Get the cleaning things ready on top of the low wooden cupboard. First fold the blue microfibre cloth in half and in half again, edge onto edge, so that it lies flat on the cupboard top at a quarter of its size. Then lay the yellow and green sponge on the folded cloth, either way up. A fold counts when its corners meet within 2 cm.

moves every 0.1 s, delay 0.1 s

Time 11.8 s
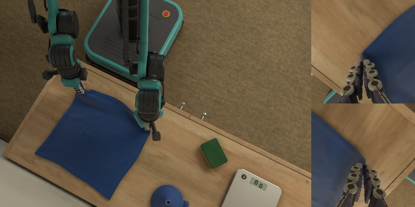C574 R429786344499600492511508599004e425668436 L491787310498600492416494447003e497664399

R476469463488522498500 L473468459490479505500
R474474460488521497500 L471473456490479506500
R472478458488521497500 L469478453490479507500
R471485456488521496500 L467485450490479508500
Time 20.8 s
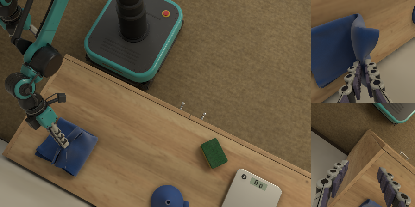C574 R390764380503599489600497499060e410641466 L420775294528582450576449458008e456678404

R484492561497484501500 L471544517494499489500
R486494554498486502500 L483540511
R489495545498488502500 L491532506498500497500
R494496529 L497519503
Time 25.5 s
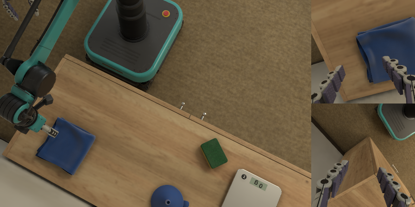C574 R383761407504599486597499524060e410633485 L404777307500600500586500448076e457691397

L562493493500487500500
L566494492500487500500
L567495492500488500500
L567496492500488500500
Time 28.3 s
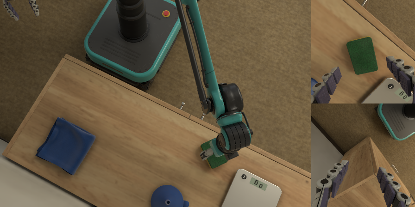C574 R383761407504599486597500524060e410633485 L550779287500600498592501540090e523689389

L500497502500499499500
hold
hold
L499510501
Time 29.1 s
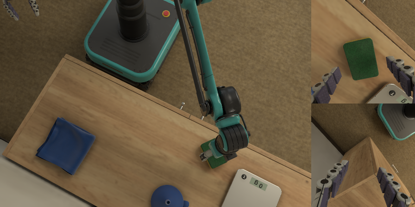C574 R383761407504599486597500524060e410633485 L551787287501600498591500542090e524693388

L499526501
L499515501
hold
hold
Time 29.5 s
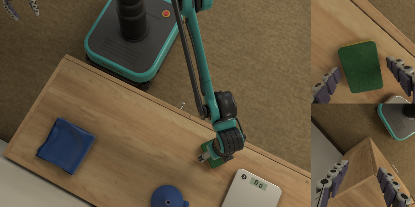C574 R383761407504599486597500524060e410633485 L550796287501600498591500542090e524699386

L500498502500500500461
hold
hold
hold
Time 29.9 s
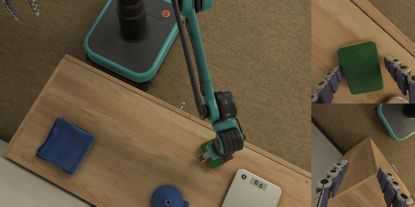C574 R383761407504599486597500524060e410633485 L550797287501600498591500542073e524700386

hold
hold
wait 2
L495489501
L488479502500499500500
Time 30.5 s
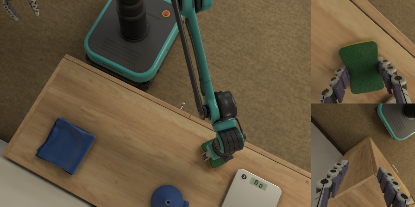C574 R383761407504599486597500524060e410633485 L550797287501600498591500542053e524700386

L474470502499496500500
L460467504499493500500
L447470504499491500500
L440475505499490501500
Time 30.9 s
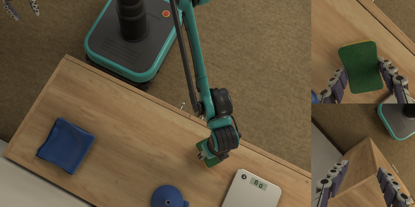C574 R383761407504599486597500524060e410633485 L543789287501600498589501545057e520691387

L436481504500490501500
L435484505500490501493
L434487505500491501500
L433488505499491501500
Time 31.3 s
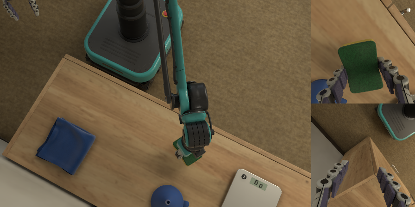C574 R383761407504599486597500524060e410633485 L523782289501600497583501555058e511682389

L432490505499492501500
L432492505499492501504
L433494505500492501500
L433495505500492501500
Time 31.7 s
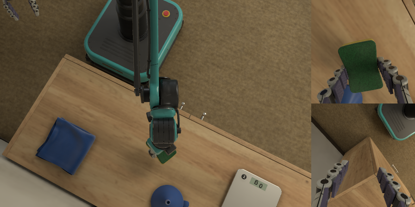C574 R383761407504599486597500524060e410633485 L500779290500600496577502563053e501677391

L433497505500493501500
L433498505499493501500
L433499505499492501500
L433500505499492501500
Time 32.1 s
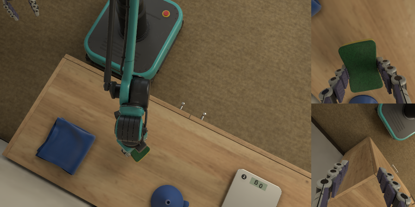C574 R383761407504599486597500524060e410633485 L480779291500600496572503569053e491676391

L433501504499492501500
L433503504499492501500
L433505504499492501500
L433507505499491501500
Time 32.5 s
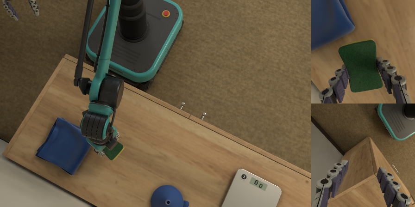C574 R383761407504599486597500524060e410633485 L455780292500600495564504577053e481680392

L434509505499490501500
L435511505499489501500
L441515505499490501500
L449518504499491501500
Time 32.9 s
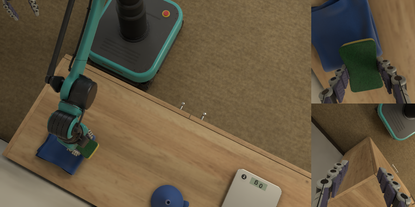C574 R383761407504599486597500524060e410633485 L432783294500600494555505584053e470688392

L464520503
L478518502
L489512502500499501500
hold
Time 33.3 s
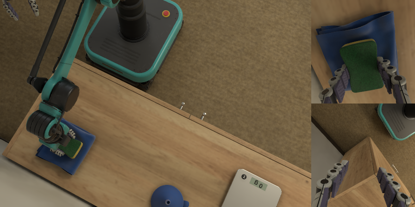C574 R383761407504599486597500524060e410633485 L418790295500600493548506588053e463698392

L499500502500500501500
hold
hold
hold
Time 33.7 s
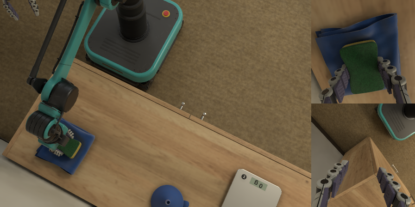C574 R383761407504599486597500524060e410632485 L417792295499600493548506588053e463700391

L501499501500500500528
hold
hold
hold
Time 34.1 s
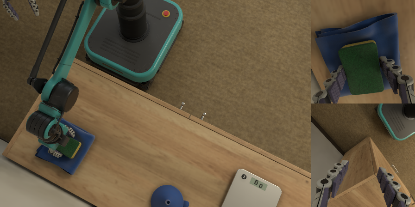C574 R383761407504599486597500524060e410633485 L417792295499600493548506588076e463700391

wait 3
L500497501
L500490501
L501479502
L503465506
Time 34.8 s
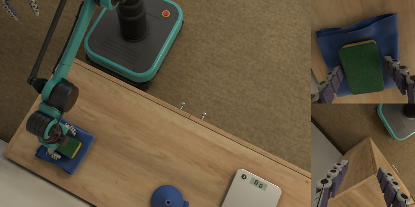C574 R383761407504599486597500524060e410633485 L417791295499600493548506588081e463699391

L505453511
L509446519
L513445528
L516451535
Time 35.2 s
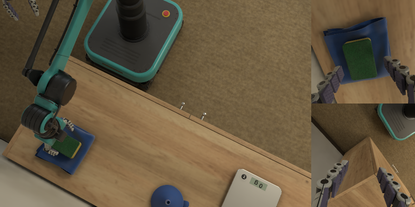C574 R383761407504599486597500524060e410633485 L418778298499600493548506588081e465687395

L517461537
L514474531
L509486519
hold
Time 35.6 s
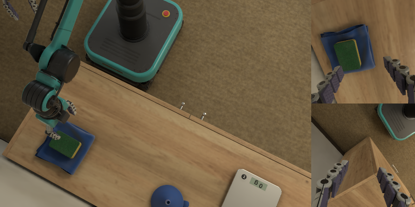C574 R383761407504599486597500524060e410633485 L424764309499600493548507588081e469667404

hold
hold
hold
hold
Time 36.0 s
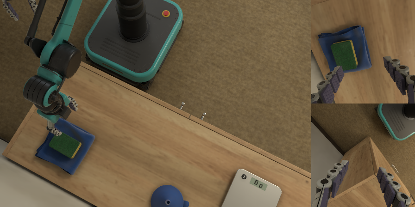C574 R383761407504599486597500524060e410633485 L425763311499600493548506588081e470665405

hold
L500499501
L499499502
hold
hold
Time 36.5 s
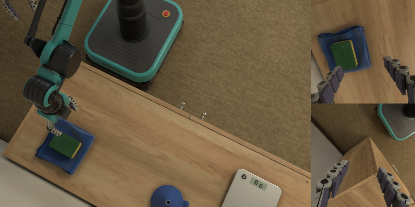C574 R383761407504599486597500524060e410633485 L425763311499600493548506588081e469665405

L500498501
hold
hold
hold
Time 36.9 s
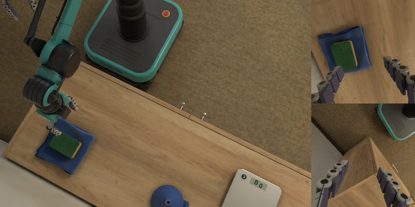C574 R383761407504599486597500524060e410633485 L424763311499600493548506588081e469665405

hold
hold
hold
hold
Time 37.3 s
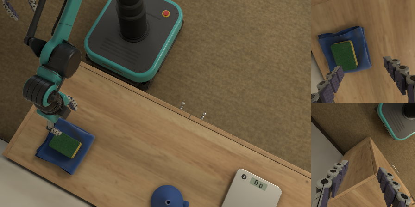C574 R383761407504599486597500524060e410633485 L424763311499600493548506588081e469665405

done
